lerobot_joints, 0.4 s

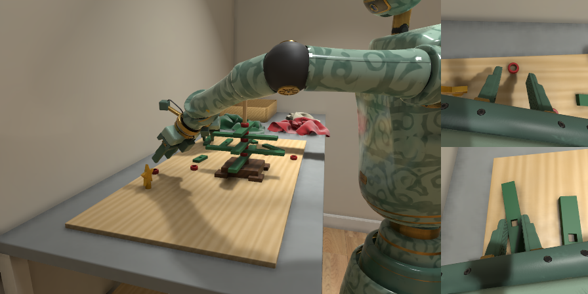R joints 101 20 -117 48 -146 110 87, 660 -373 30, 0 -69 -73, -100 -1 1, 23. L joints 109 13 -119 68 -117 36 38, 732 33 72, 62 -30 -73, -45 -89 -2, 40. Torso joints 228. Base. Camera 467 888 341, 11 -96 -26, -99 -11 0
{"right_j1.pos": 100.6, "right_j2.pos": 19.6, "right_j3.pos": -116.9, "right_j4.pos": 48.0, "right_j5.pos": -146.1, "right_j6.pos": 109.8, "right_j7.pos": 86.9, "right_grip.pos": 21, "left_j1.pos": 109.4, "left_j2.pos": 12.8, "left_j3.pos": -118.6, "left_j4.pos": 68.5, "left_j5.pos": -116.5, "left_j6.pos": 36.3, "left_j7.pos": 37.8, "left_grip.pos": 36, "t1.pos": 228.4, "forward.pos": 0.0, "left.pos": 0.0, "turn_left.pos": 0.0}

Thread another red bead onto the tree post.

{"right_j1.pos": 109.3, "right_j2.pos": 24.2, "right_j3.pos": -118.9, "right_j4.pos": 67.6, "right_j5.pos": -147.6, "right_j6.pos": 115.6, "right_j7.pos": 89.2, "right_grip.pos": 0, "left_j1.pos": 109.4, "left_j2.pos": 12.8, "left_j3.pos": -118.6, "left_j4.pos": 68.5, "left_j5.pos": -116.6, "left_j6.pos": 36.3, "left_j7.pos": 37.8, "left_grip.pos": 36, "t1.pos": 228.5, "forward.pos": 0.0, "left.pos": -0.1, "turn_left.pos": 0.0}
